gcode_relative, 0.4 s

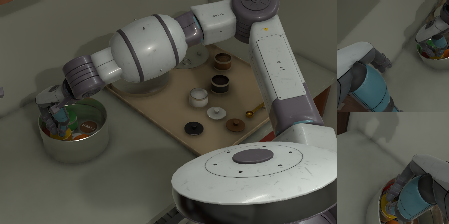R 793 -207 101, 0 0 -100, 99 -15 0, 4, tips 21 44 153, 29 65 155, 5 71 154. L 806 6 264, 0 1 -100, -71 70 0, 119, tips 21 14 152, 30 -130 154, 6 -130 154. Base. Camera 23 497 1047, 38 -64 -66, -86 -51 0

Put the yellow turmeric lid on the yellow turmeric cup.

T1 G91 G1 X0.8 Y0.7 Z-5.5 A0.0 B0.0 C0.0 S0.0
